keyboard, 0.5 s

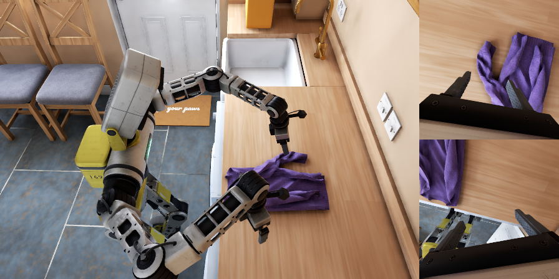R 87 846 384, 5 100 2, 42 0 -91, 110. L 264 969 774, 28 96 -2, -8 0 -100, 78. Base. Camera 1998, -3 77 64, 100 4 0

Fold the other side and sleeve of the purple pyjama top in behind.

L> d52 f55 w9 k1 q1 l13 x11
